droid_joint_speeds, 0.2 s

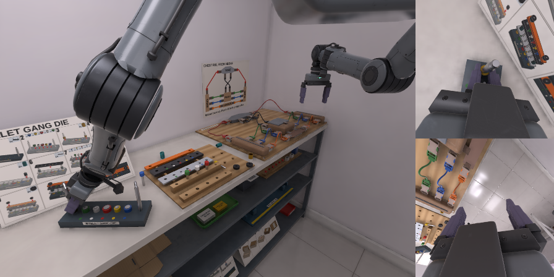R joints 30 -3 -4 74 -3 -104 9, 590 -188 256, 0 0 -100, 0 -100 0, 94. L joints -39 21 29 77 7 -42 79, 60 712 46, -5 62 -78, 100 8 0, 19. Torso joints 786. Base. Camera -407 239 490, 91 8 -40, 8 -100 -2

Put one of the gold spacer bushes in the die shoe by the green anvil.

[0.00, 0.00, 0.00, 0.00, 0.00, 0.00, 0.00, 0.00, 0.00, -0.01, 0.02, -0.01, -0.03, 0.00, 0.01, 0.59, -0.001, 0.000, 0.000, 0.00]
